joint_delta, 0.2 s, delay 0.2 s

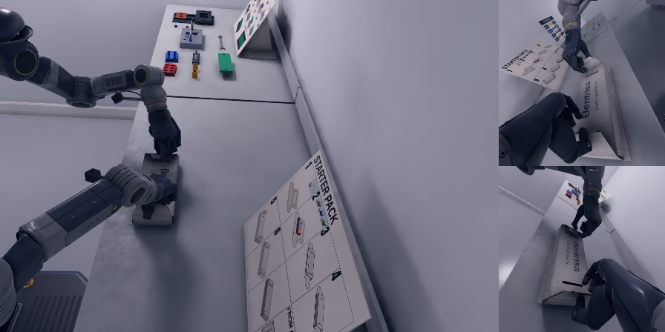R joints 49 78 -95 101 91 -46 -21, 461 -57 900, 5 11 -99, 37 92 12, 12, tips 16 28 106, 17 66 108, 6 44 74, -10 40 66, -22 39 60. L joints 60 49 -69 102 78 -79 -37, 457 150 902, 5 -11 -99, -40 91 -12, 8, tips 18 -31 105, 17 -66 108, 7 -43 74, -10 -40 66, -21 -39 60. Torso joints 542. Base. Camera 571 -805 1634, 12 78 -61, 99 -7 10

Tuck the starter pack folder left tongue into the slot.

R500502499503495502511495t502505497i500500500m500500499r500501500l500499499 L501499499499500501498501t501502501i500500500m500500500r500500500l500499500 B500500500
